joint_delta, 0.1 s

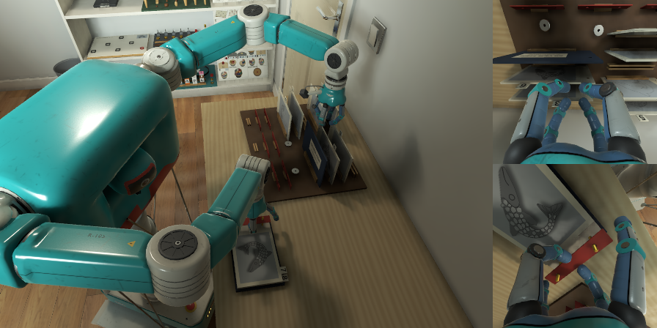R joints 95 11 -88 83 93 -75 -28, 381 72 803, -2 0 -100, -47 88 1, 17, tips 0 -16 112, 76 0 122, 0 14 112, -75 0 122. L joints 82 77 -75 84 100 -88 8, 512 432 924, 0 -1 -100, -96 28 0, 23, tips 0 18 123, 19 0 123, 0 -18 123, -18 0 123. Torso joints 362. Base. Camera 526 -369 1549, -22 64 -74, 94 33 0

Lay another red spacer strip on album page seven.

R499496499495499500499485t500506495i500500500m500491494r500500500 Lt500500500i500500500m500500500r500500500 B500500500
